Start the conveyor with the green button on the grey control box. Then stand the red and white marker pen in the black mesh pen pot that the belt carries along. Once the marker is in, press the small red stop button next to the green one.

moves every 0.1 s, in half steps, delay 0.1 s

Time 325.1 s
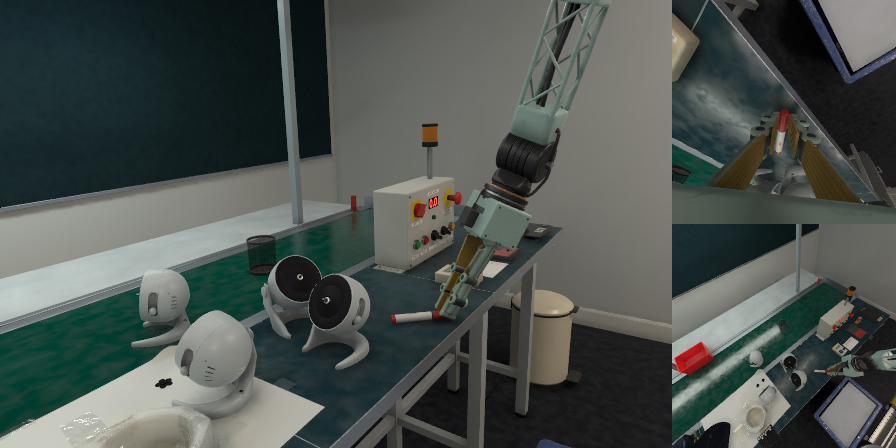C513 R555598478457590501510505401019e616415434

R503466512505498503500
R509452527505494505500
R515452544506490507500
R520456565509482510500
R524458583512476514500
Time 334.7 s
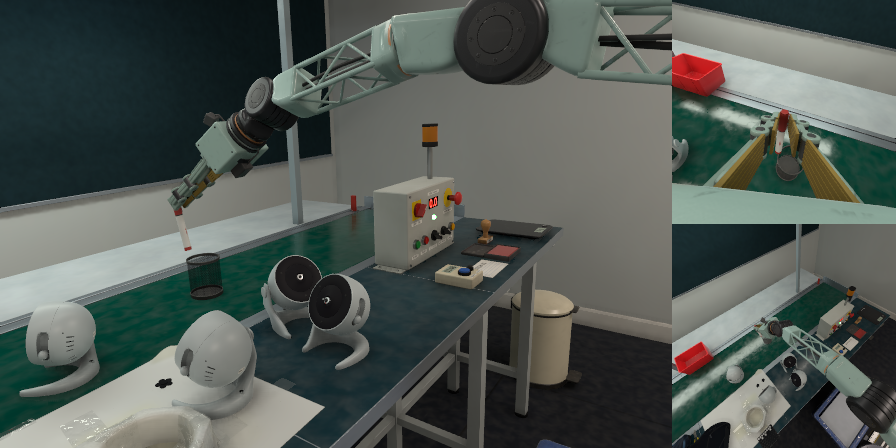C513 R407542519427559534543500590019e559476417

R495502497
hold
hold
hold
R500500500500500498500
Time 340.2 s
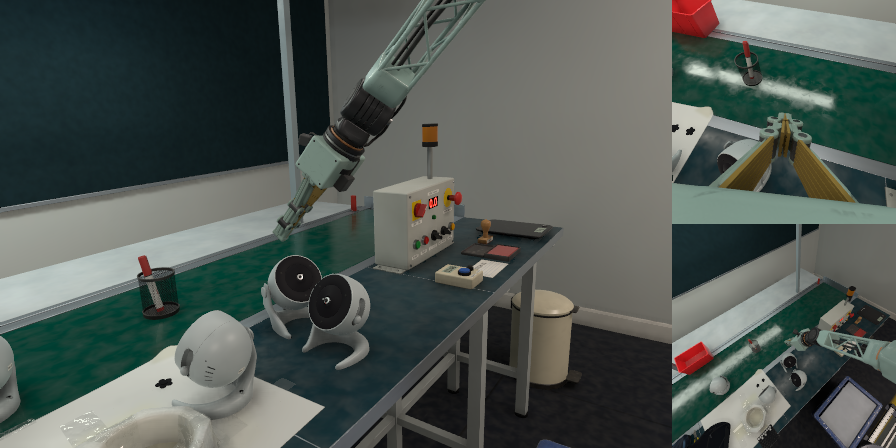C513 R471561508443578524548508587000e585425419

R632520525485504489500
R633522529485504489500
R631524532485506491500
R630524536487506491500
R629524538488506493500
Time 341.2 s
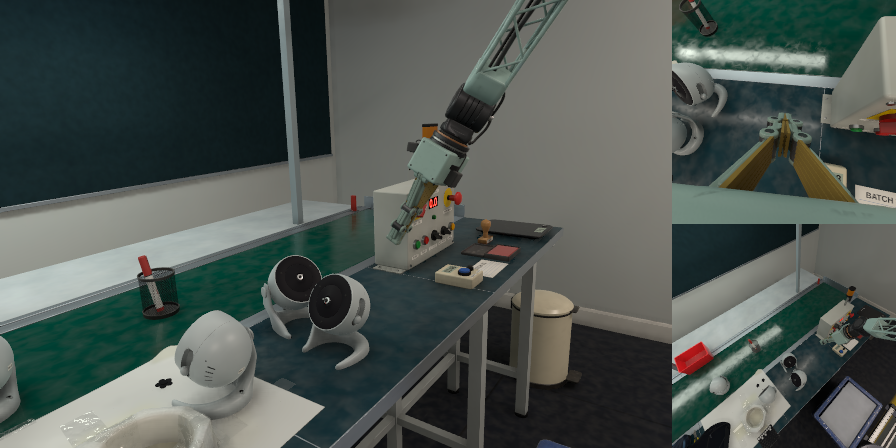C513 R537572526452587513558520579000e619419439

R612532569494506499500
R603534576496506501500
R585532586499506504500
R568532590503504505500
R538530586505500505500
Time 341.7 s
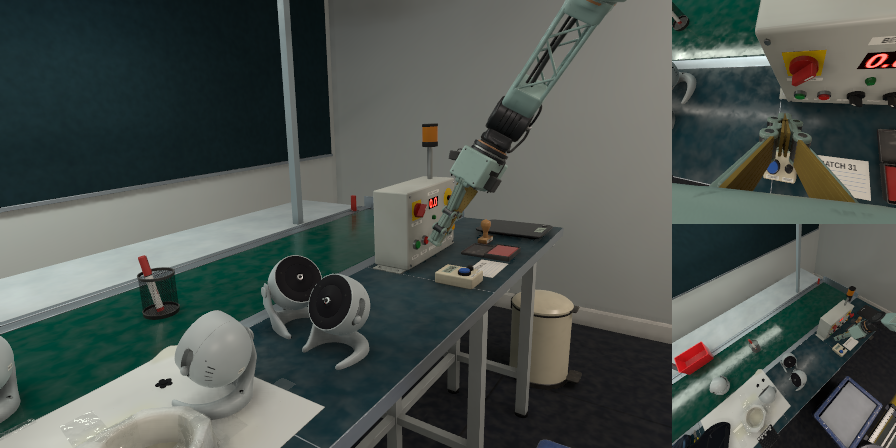C513 R565580545451587510562526575000e636429453

R510526574507500504500
R487518555509500504500
R478512536509500502500
R475504523507500502500
R475504516
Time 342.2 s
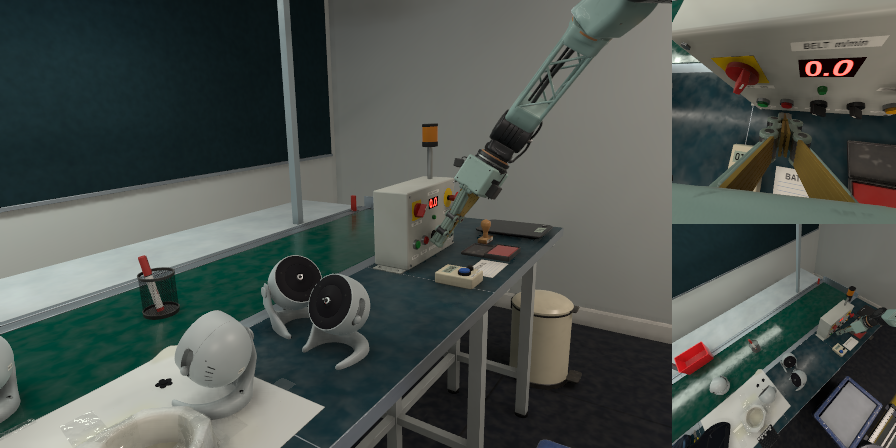C513 R568586562448585512560525576000e640444461

R482500511
hold
R507494494502500500500
R520490483501500498540
R539480468499500496540
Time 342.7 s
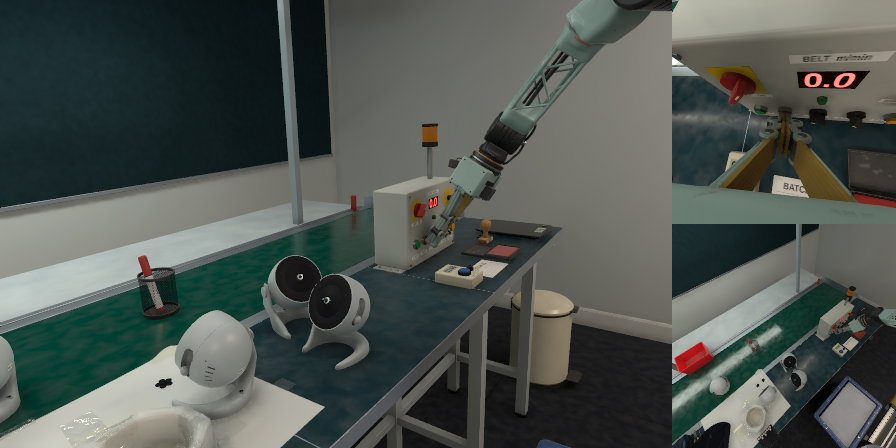C513 R566587564448585513560524576000e638446461

R552474458497500495540
R561464454494500493540
R564454451492500494540
R562442452492500492532
R556440453492498492500
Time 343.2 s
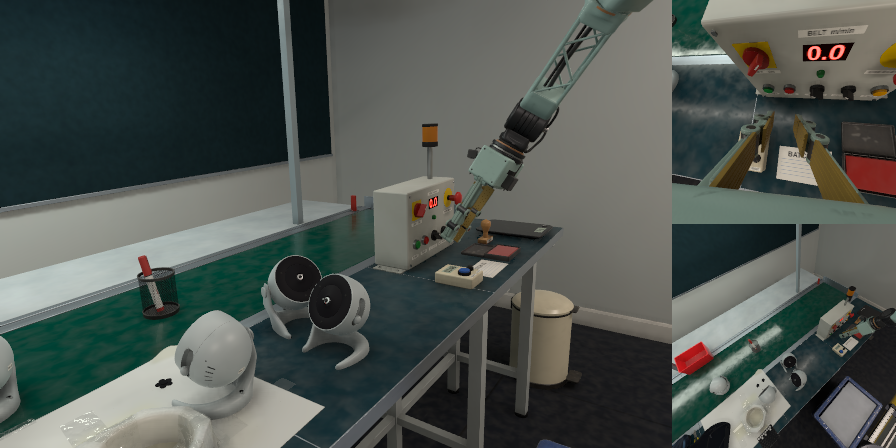C513 R579579554451586513561523576040e645430456

R546442460492498492500
R540448470492498494500
R529458476492498494500
R520470483
R508484492
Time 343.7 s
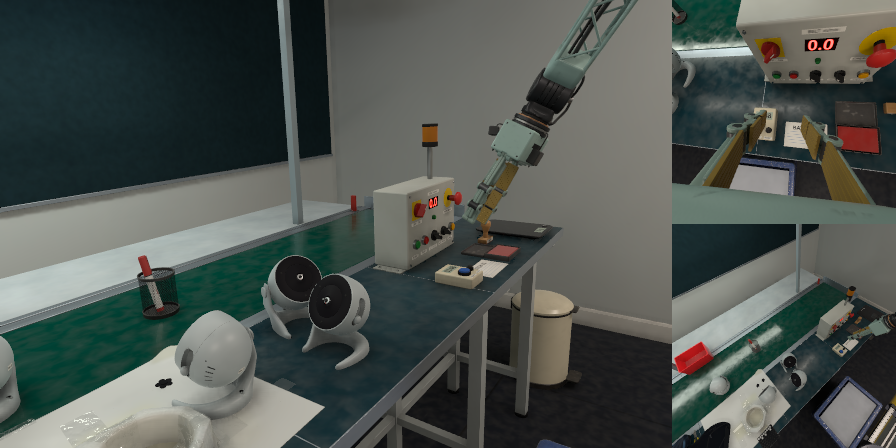C513 R591565544455589510562523575070e651414448

hold
R500500500
hold
hold
hold
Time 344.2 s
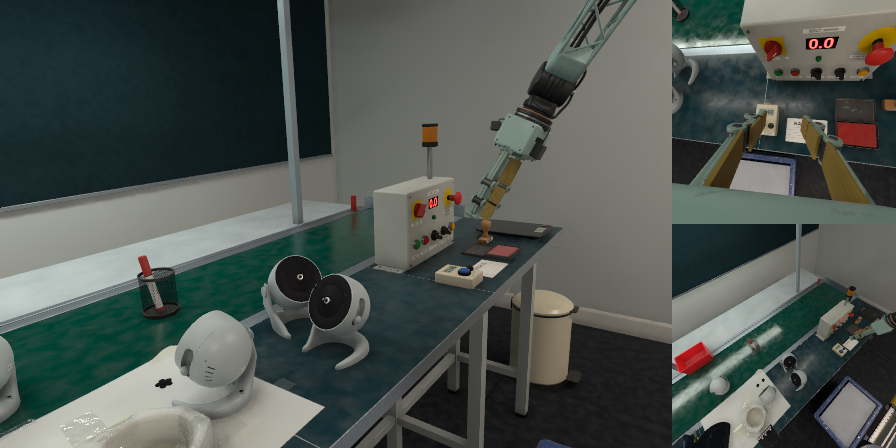C513 R592563543456589508562524575070e652413447

hold
hold
hold
hold
hold
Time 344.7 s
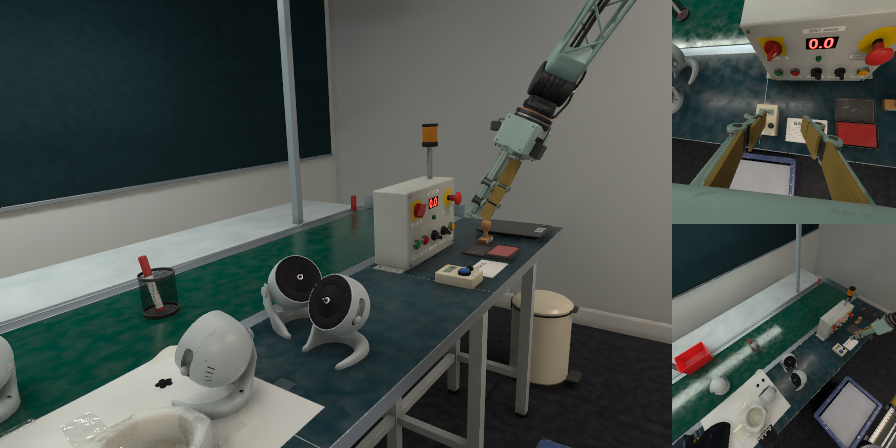C513 R592563543456589508562524575070e651413447

hold
hold
hold
hold
hold
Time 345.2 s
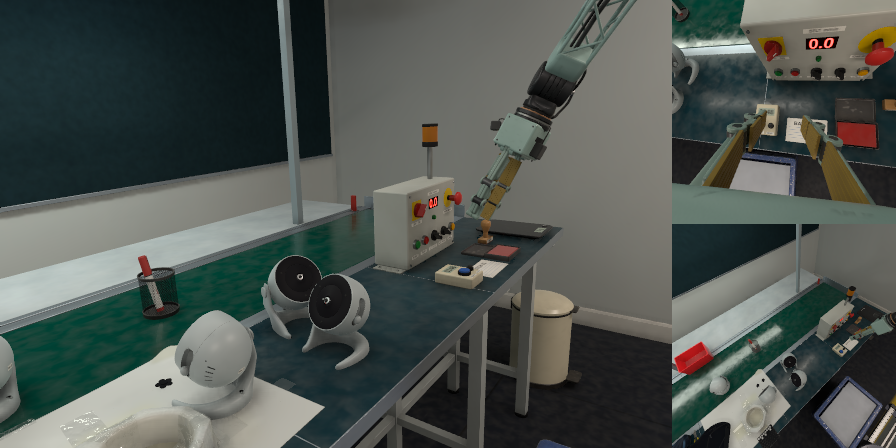C513 R592563543456589508562524575070e651413447

hold
hold
hold
hold
hold
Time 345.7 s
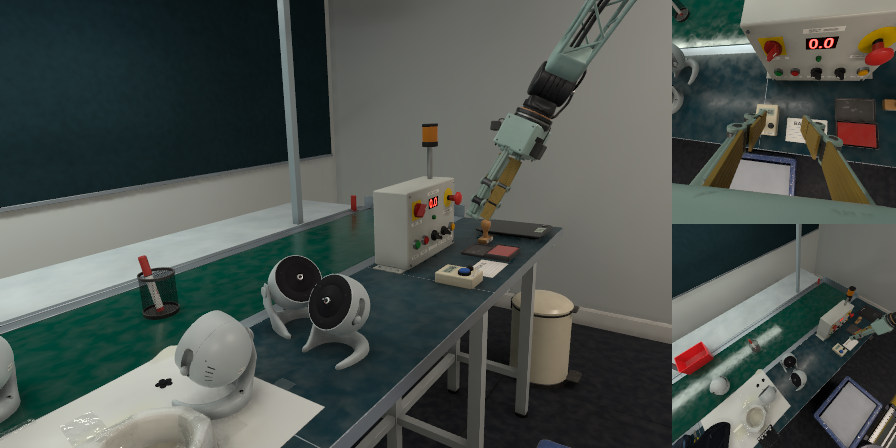C513 R592563543456589508562524575070e651413447

done
